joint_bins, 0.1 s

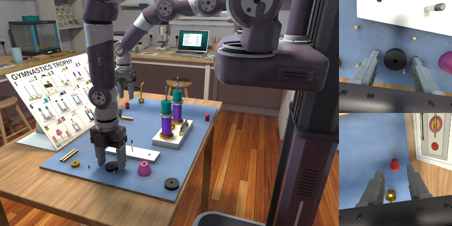R joints 0 90 -6 49 0 46 91, 602 -186 75, 0 0 -100, 100 -1 0, 42. L joints 11 71 11 96 1 3 78, 416 258 29, 0 0 -100, -100 1 0, 60. Torso joints 808. Base. Camera 40 790 471, 30 -86 -40, -94 -33 0

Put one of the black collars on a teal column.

128 128 128 128 128 128 128 115 128 129 128 127 128 128 128 164 128 128 128 128
